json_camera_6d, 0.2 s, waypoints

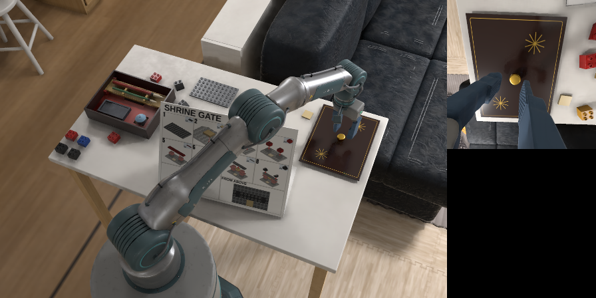R 380 -71 1602, 8 56 83, -77 -49 41, 37. Base. Camera 1376, -7 -56 -82
{"arm": {"position": [0.380, -0.071, 1.602], "rotation": [-0.635, 0.666, -0.391, -0.769, -0.494, 0.406], "gripper": 0.037}, "base": [0.000, 0.000, 0.000]}

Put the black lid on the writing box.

{"arm": {"position": [0.379, -0.063, 1.614], "rotation": [-0.642, 0.662, -0.387, -0.763, -0.500, 0.409], "gripper": 0.037}, "base": [0.000, 0.000, 0.000]}
